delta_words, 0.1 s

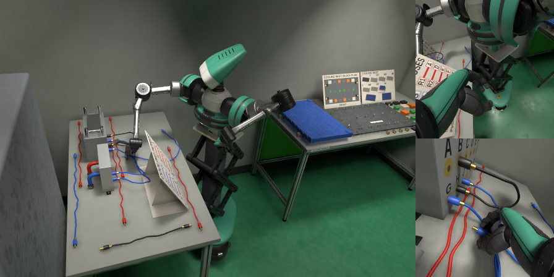R -417 1226 1555, -26 96 1, -15 -5 99, 28, tips 15 24 124, 24 67 125, 6 68 125, -10 40 66, -22 39 59. L 186 951 1297, 38 92 13, 50 -9 -86, 29, tips 15 -25 124, 24 -69 125, 7 -68 125, -10 -40 66, -21 -39 60. Base. Camera 2093, 4 56 83, 100 -8 0

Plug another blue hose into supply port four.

R right 1 down 2 away 1 tipaway 0 close 8t500504500i500496500m500495500r500500500l500500500 L right 0 open 1t500500500i500500500m500499500r500500500l500499499 B500500500
